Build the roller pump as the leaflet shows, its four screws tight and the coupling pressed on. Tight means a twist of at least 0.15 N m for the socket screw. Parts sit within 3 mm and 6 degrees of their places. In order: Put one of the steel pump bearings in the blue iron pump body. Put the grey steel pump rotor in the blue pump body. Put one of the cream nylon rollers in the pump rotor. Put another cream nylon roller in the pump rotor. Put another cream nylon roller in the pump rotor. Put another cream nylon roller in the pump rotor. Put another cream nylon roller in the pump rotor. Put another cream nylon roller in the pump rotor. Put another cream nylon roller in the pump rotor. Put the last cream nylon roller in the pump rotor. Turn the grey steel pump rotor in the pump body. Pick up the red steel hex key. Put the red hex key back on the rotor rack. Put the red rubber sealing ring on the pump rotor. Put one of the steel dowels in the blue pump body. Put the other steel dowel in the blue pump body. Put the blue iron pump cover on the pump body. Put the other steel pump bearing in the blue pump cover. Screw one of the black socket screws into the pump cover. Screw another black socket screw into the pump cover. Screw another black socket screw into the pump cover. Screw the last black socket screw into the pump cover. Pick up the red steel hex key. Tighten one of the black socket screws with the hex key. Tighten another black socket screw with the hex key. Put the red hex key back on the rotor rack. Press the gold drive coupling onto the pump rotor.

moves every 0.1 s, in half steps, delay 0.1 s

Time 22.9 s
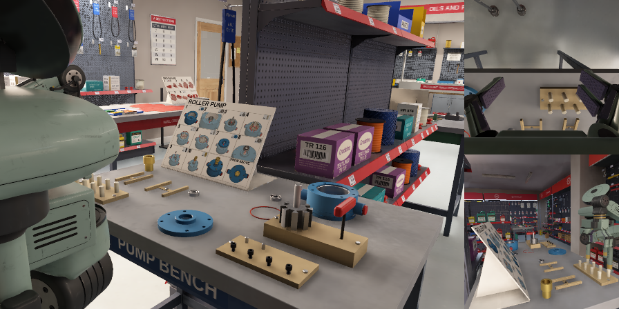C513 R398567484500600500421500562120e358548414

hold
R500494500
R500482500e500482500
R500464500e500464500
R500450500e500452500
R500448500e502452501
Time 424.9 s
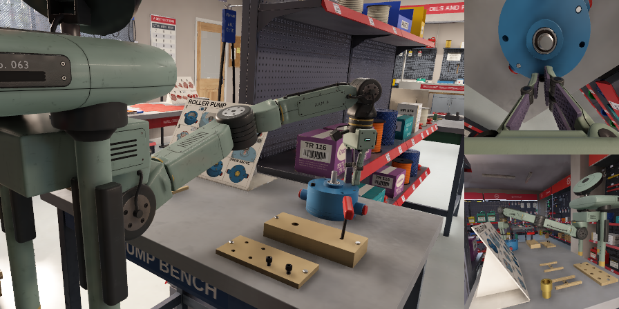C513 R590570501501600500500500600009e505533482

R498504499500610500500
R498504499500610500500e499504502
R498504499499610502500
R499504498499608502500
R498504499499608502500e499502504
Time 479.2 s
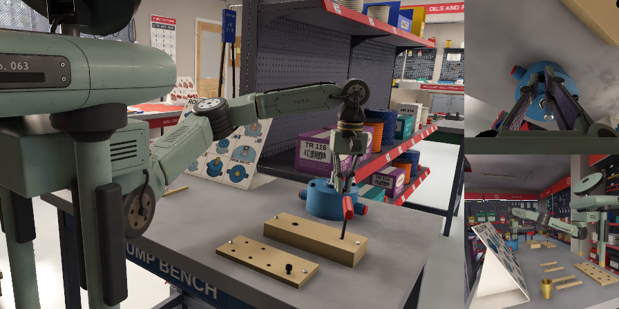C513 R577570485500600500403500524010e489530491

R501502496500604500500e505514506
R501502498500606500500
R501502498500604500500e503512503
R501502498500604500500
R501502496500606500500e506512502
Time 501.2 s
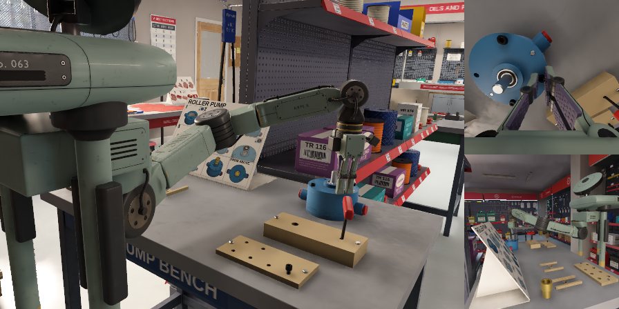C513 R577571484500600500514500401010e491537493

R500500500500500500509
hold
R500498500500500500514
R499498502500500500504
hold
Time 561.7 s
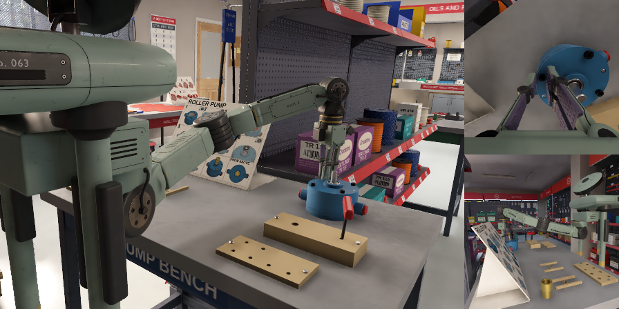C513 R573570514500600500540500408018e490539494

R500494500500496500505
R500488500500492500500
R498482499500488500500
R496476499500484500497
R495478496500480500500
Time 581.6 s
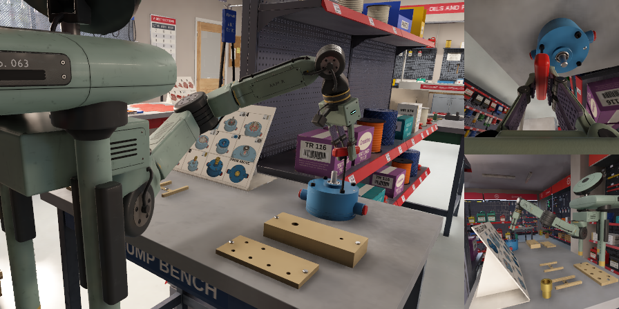C513 R578547486534592518451501587017e477528496

R499500502502512501500
R499500502499506502500
hold
hold
R498500499502500501500
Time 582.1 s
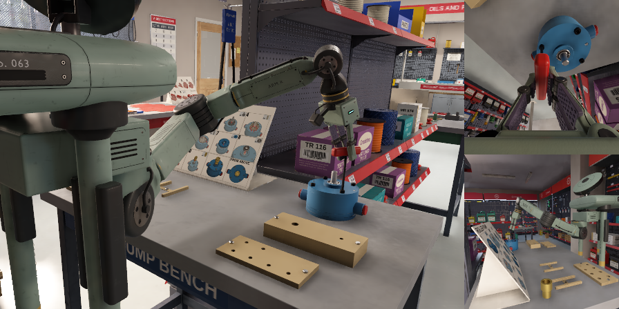C513 R578547486535593515456501590017e477529497

hold
R499500502502502501500
R499500502501506502500
R500500500502510501500
R500500500502514501500
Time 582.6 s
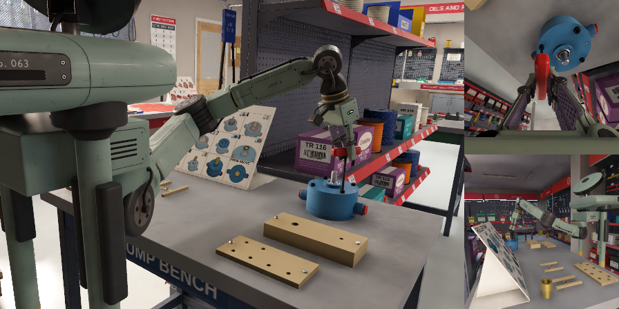C513 R578547486535592514460501592017e477529497

R500500500502520501500
R500500500500522500500
R500500500500522500500e495506503
R500502500500518500500
R500502500502514501500
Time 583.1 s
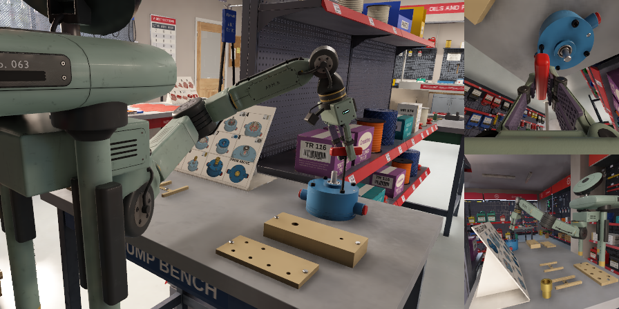C513 R578547486537592508477501597017e476532498

hold
hold
R499500502499504502500
R500500500499510502500
R498500499502516501500
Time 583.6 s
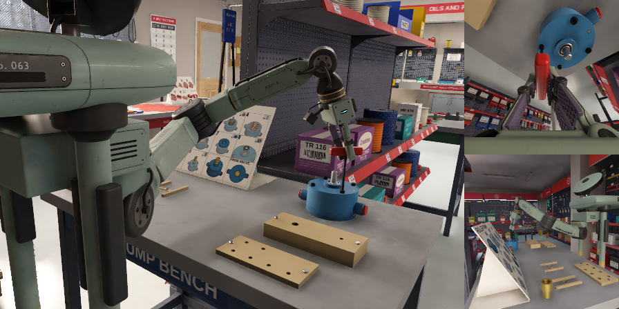C513 R578547485538593505484501599017e476533498

R498500499502520501500
R498500499499522502500
R500500500499522502500
R499500498502518501500
R499500498502512501500
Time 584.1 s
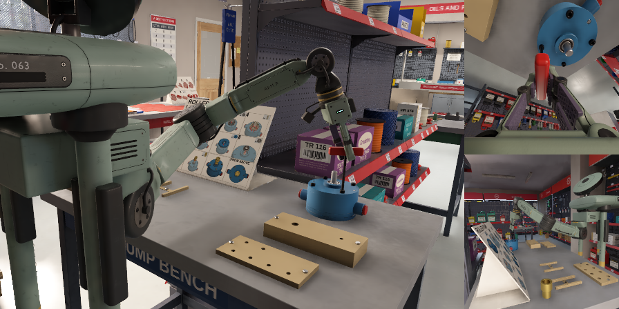C513 R578547485538592499502501600017e477535499

hold
R500500500499502502500
hold
hold
R498498499500506500500
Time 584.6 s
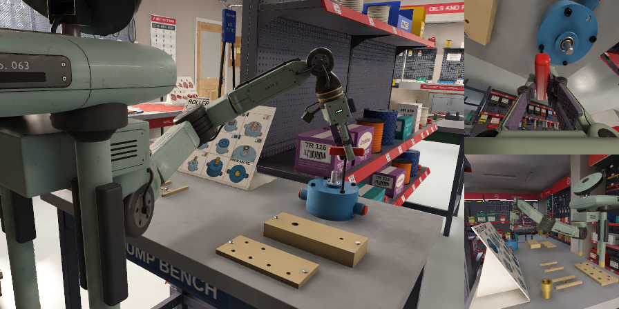C513 R578547485538592498505500600017e477536499

R500498500499510502500
R500500500499516502500e502500499
R499500498500520500500
R499500498500522500500
R500500500499522502500
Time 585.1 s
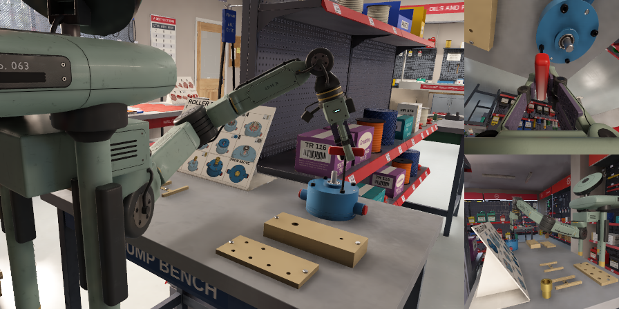C513 R578547485538592492520500598017e477537499

R500500500499518502500
R500500500500512500500
R500500500500506500500
hold
hold
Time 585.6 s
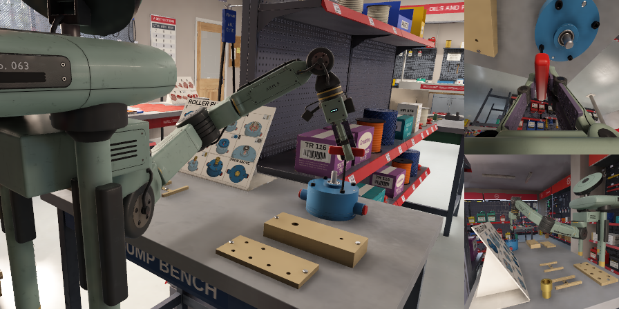C513 R578547485536593488529501596017e479538499

R501500498502506501500
R499500498500510500500
R498500499500516500500
R498498499500520500500
R501498498500522500500
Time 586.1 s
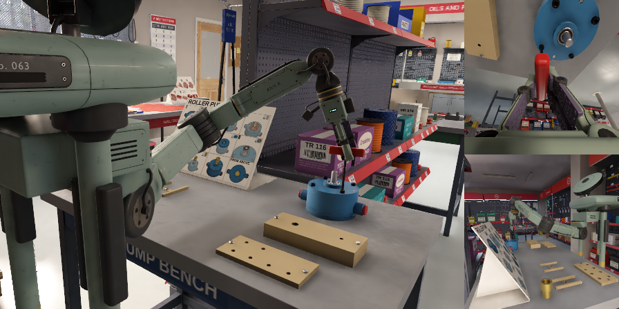C513 R578547485535593485540500592017e480539499

R501500498500522500500
R499500498500518500500e505498497
R498498499500514500500
hold
hold
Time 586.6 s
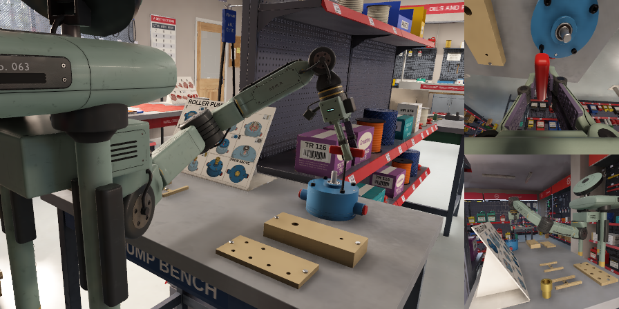C513 R578547484532593480552500585017e481539498

hold
R500498500500504500500
R500500500500510500500
R501500498500516500500
R499500498500520500500
R499500498500522500500
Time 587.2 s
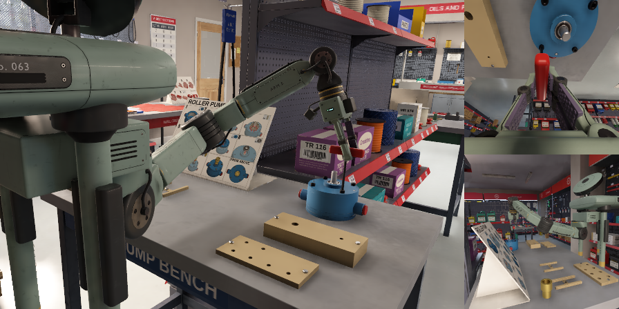C513 R578547484530593478559500581017e483540498

R499500498498522499500
R499500498498520499500e507494496
R499500498498514499500
hold
R500500500499504502500
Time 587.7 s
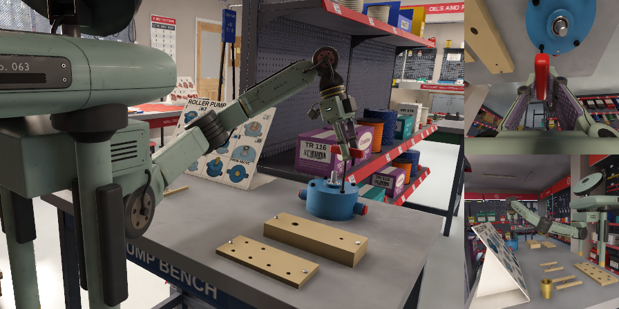C513 R578547484527593473571500570017e485539497

hold
hold
R498500499498504499500
R498500499498510499500e501496498
R499500498500516500500
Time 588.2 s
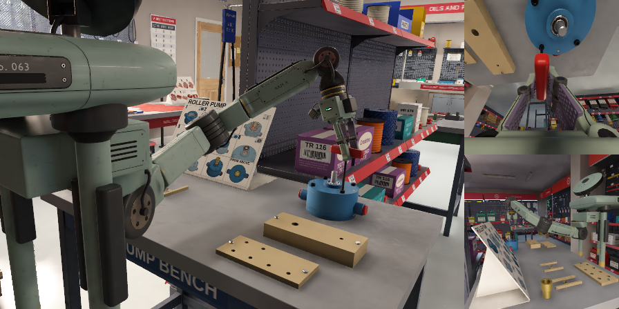C513 R578547484526593472573500568017e485539496

R499502498500520500500e506488493
R499502498499524502500e506482493
R498500499499524502500
R498500499500520500500
R498500499500514500500
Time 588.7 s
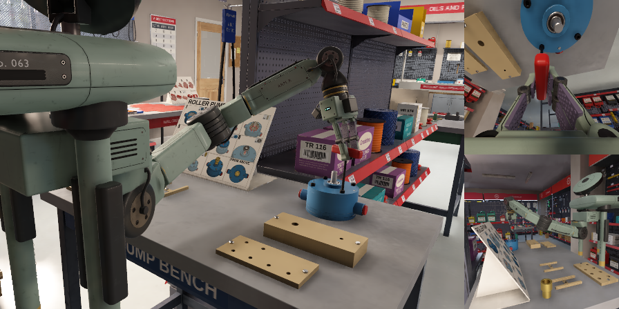C513 R578548484520593468585500553017e487536495

hold
hold
R500500500500506500500
R500500500500512500500
R499500498500518500500
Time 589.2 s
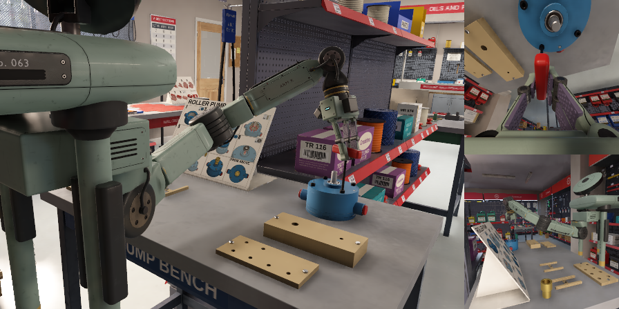C513 R578548484518593467588500548017e489536494

R499500498500522500500
R499500498500522500500e510486486
R499500498500522500500e506478487
R498500499500520500500
R498502499500516500500
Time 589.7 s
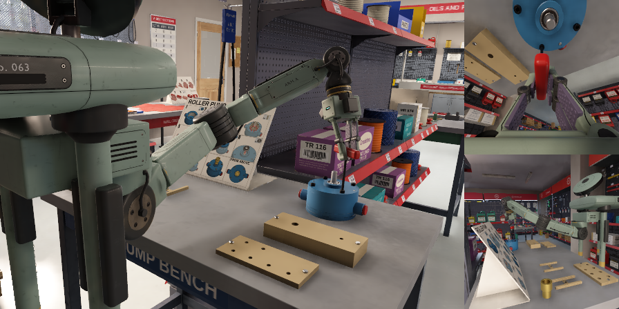C513 R577548483512593464595500532017e491533491

hold
hold
R498502499499506502500
R498502499499512502500
R499502498499518502500
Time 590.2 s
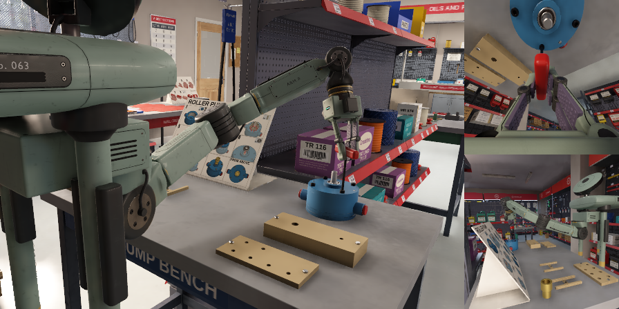C513 R577548483510593464597500525017e493533490

R497502497500522500500
R497502497500524500500e515490486
R498500499499524502500e513480483
R499500498499520502500e511478484
R499500498500516500500
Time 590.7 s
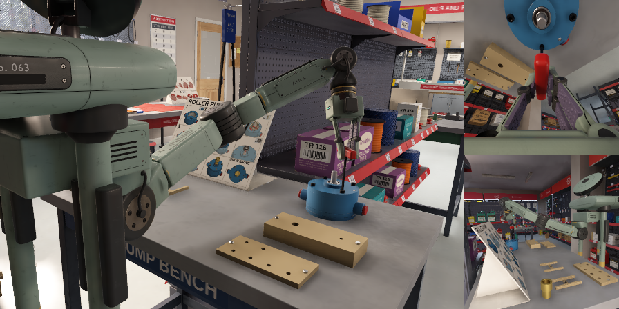C513 R577548483503593462600500507017e496530487

hold
hold
hold
R499500498500508500500e502488492
R499500498500514500500
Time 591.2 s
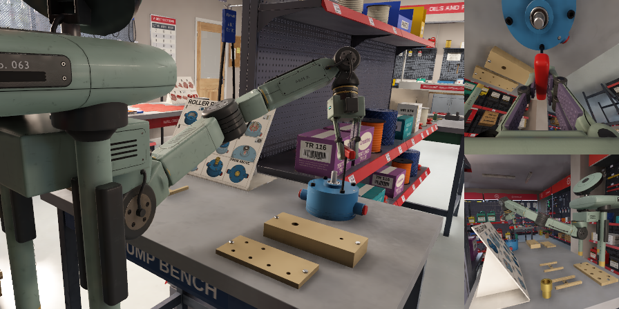C513 R577548483501593462600500503017e496529486

R499502498500518500500e509478484
R499502498502522501500e509470478
R498502499502524501500e512470474
R498502499502526501500e515472471
R498502499502522501500e513476477
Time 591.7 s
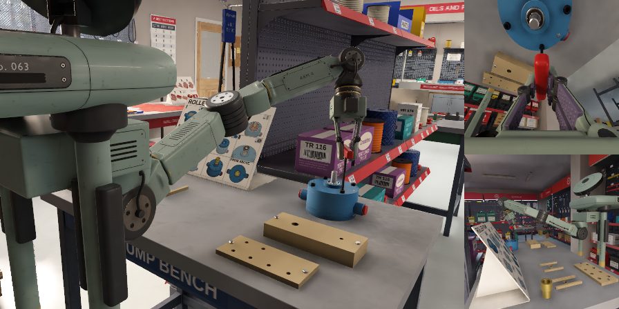C513 R577548483495593463599500487017e499523480

R498502499502516501500
Re505490491
hold
hold
hold
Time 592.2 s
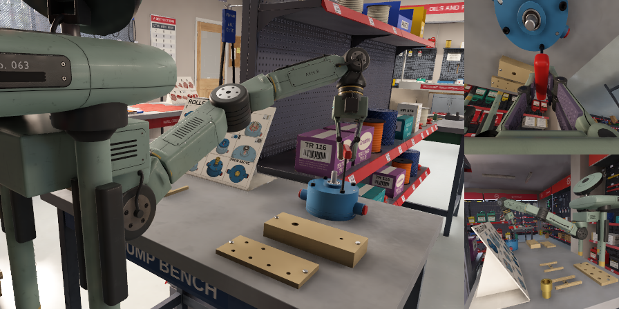C513 R577548483492593463598500479017e500520478

hold
R498502499500498500500
R498502499500494500500
R500500500500492500500
R500500500499492502500e498508506
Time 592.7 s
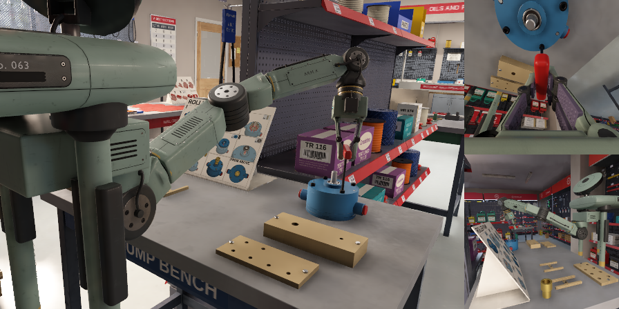C513 R576548483494593463598499481017e498520479

R500500500499494502500
hold
hold
hold
hold
R500498500
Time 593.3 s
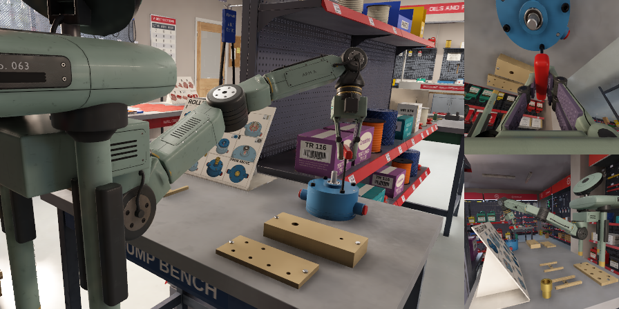C513 R577548483494593463599500485017e498521480

R500494500
R498492499500498500500
R498490499502494501500
R500488500502490501500
R502490501500484500500
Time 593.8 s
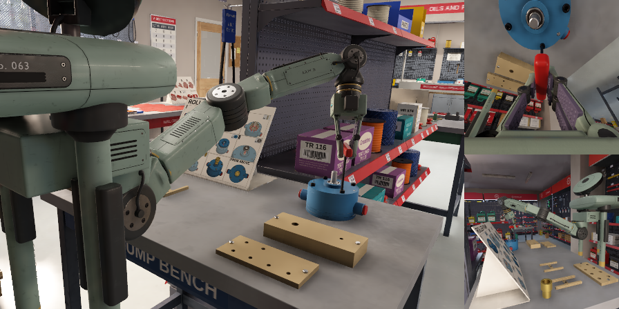C513 R576545483496593463599500489017e498520479

R502494501498476499500e483502516
R500496500498470499500
R500496500500468500500
R500494500500466500500e471502523
R502494501498464499500
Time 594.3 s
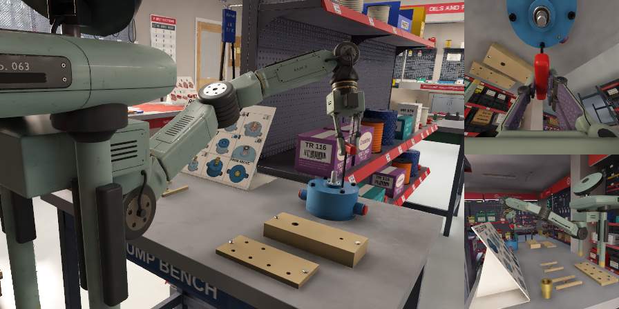C513 R577544483506593463599500516017e491520484

R503494503498464499500e474510524
R502492501500464500500e475510522
R502492501500462500500
R502494501500464500500e473502515
R502492501500464500500e477506516
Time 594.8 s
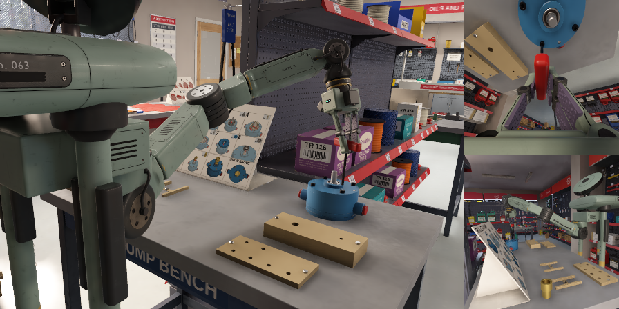C513 R577542483518593467588500548017e484521489

R501494502498464499500e479510515
R501492504498462499500e480510513
R500490506500462500500
R500488506500464500500e483500508
R500488506500464500500e487506509
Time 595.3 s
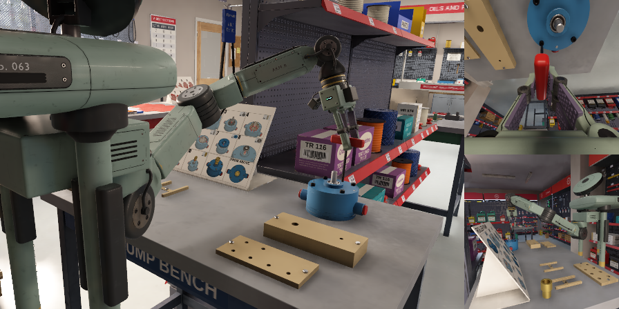C513 R578540485528593475566500575017e479522492

R500490508500462500500e491510510
R499490510500462500500e491506508
R499488510500464500500
R500488508500464500500e493498502
R500488508500464500500e497502503
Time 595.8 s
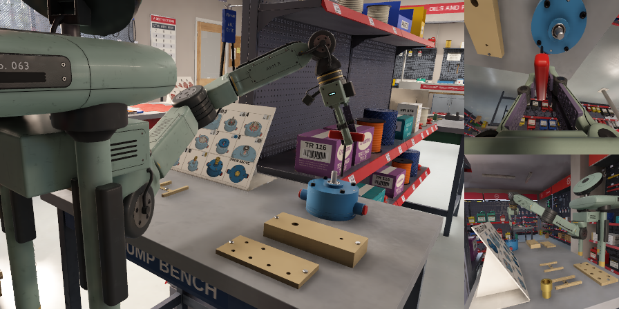C513 R577537487535593486537500593017e476523494

R499488510500462500500
R499488510500462500500e498498499
R500488508500464500500e502502499
R502490509500464500500
R499490510500462500500
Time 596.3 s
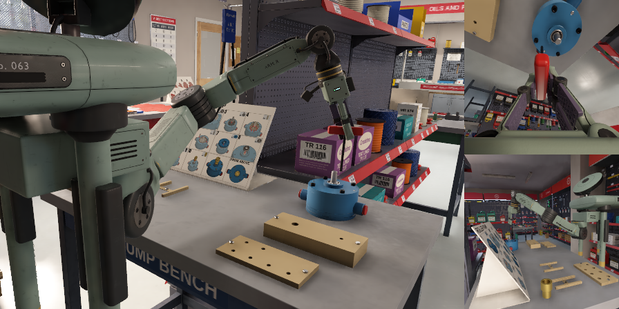C513 R577534490538593498503501600017e476523494

R499490512500462500500
R498490514500462500500e503492497
R497496518500464500500e508504500
R495500524500464500500
R497500526500464500500
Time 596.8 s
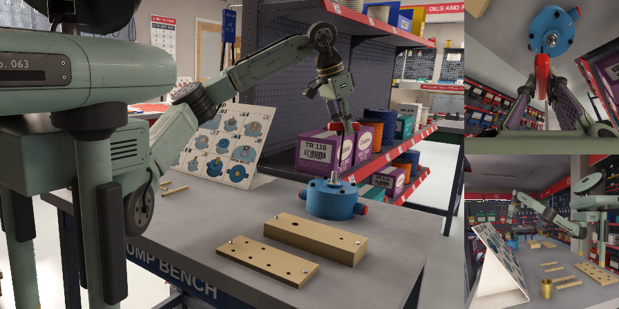C513 R577533494536593511468501595017e476521493

R496498528500462500500
R496500528500462500500
R495500530502464501500
R496498528502464501500
R495496526500462500500
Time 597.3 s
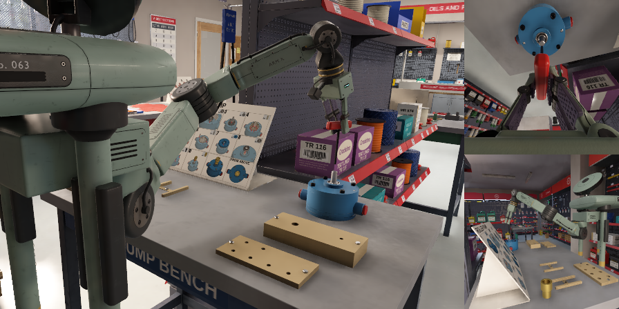C513 R575532502530593523438500579017e477518491

R495498526500462500500
R494500527500462500500e518504495
R497500526500462500500
R499500527500464500500
R497500524502464501500
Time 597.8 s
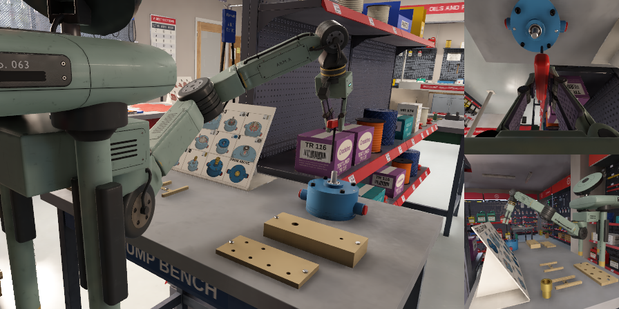C513 R574532509520593531415501553017e482518489

R494502519502462501500
R496506515502462501500
R497508510500464500500
R496510505501464498500
R497510503500464500500
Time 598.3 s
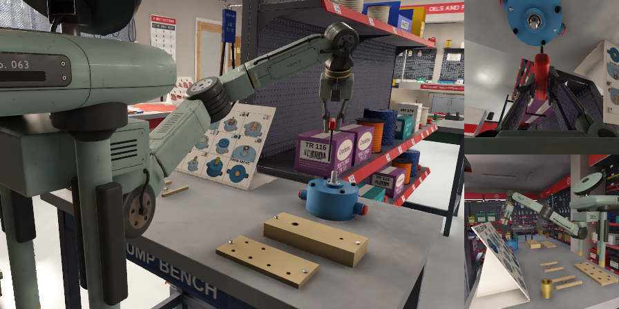C513 R573534512509592537402501521017e487517486

R496510505500462500500e521496483
R498510506500462500500
R498510506500462500500
R496510505500464500500
R496510505500462500500
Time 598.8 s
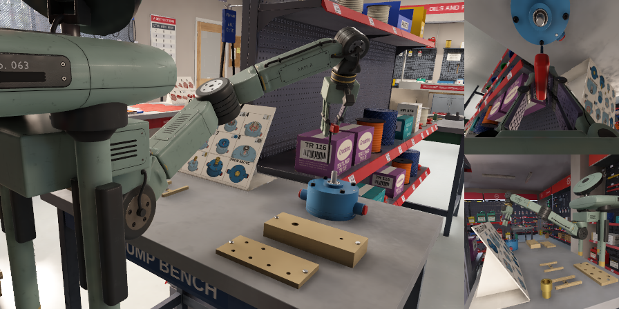C513 R572537514496593537401501486017e494518481

R496510505500464500500
R499512504500464500500e526496476
R499510504502466501500e522488473
R497502503502478501500
R498500501500492500500
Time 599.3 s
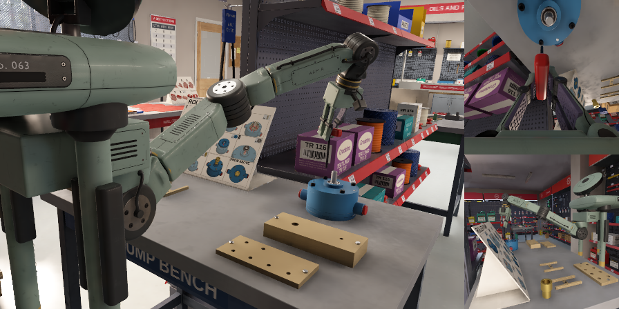C513 R572539515484592535410501457017e500517476

hold
hold
R500504500500486500500e513494485
R499508504500470500500e525494470
R499510504500464500500e533498466
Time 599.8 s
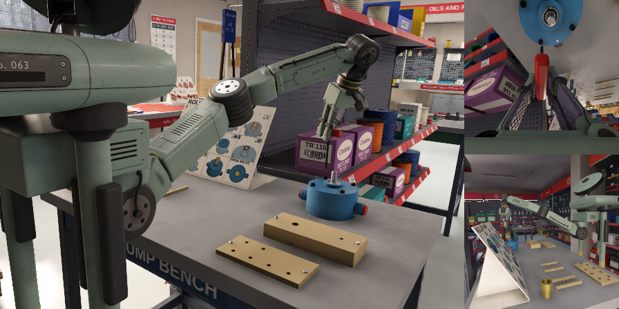C513 R571540515481593532415500448017e502517473

R499512502500466500500e533502466
R500512500501470498500e530504469
R500512500501472498500e529508471
R498512499500476500500
R498510499501480502500
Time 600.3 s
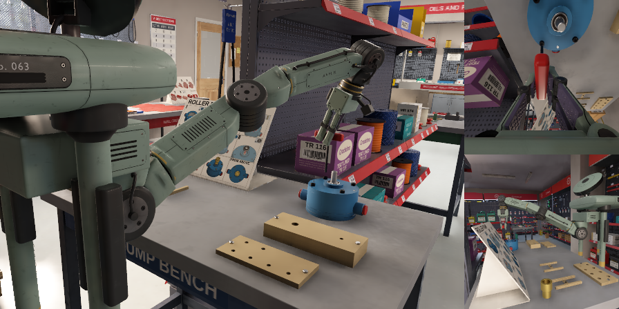C513 R571543515473593526432501426017e510519465

R500508500501486502500e529512473
R501502498500490500500e524510476
R500500500501492498500
R498502501501494498500
hold
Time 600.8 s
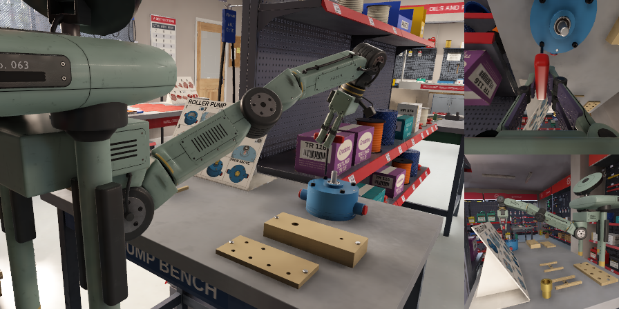C513 R571545515471593523440501420017e515521461

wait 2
R500500500
hold
R501500498
R502502499499500502500
R502504499501500502500
